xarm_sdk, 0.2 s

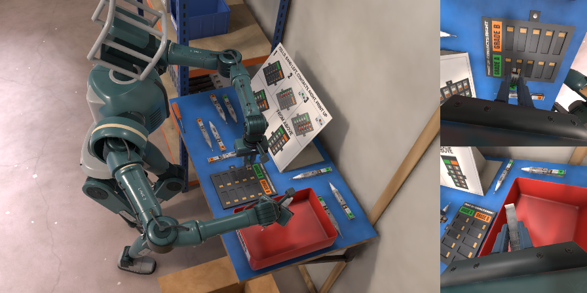R 582 -263 93, 37 57 -74, 83 -56 -1, 20. L 460 -84 89, 0 3 -100, -96 -29 0, 15. Base. Camera 364 -1040 1378, -1 62 -79, 99 8 6
right.set_servo_cartesian([581.7, -262.7, 92.9, -178.9, -42.7, 55.4])
right.set_gripper_position(151)
left.set_servo_cartesian([460.3, -83.9, 88.6, -179.8, 1.7, -73.2])
left.set_gripper_position(120)
base.move(0.0, 0.0, 0.0)

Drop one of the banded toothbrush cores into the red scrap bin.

right.set_servo_cartesian([615.1, -278.6, 91.1, -179.2, -41.1, 47.6])
right.set_gripper_position(0)
left.set_servo_cartesian([467.4, -79.2, 78.6, -179.6, 1.0, -69.7])
left.set_gripper_position(0)
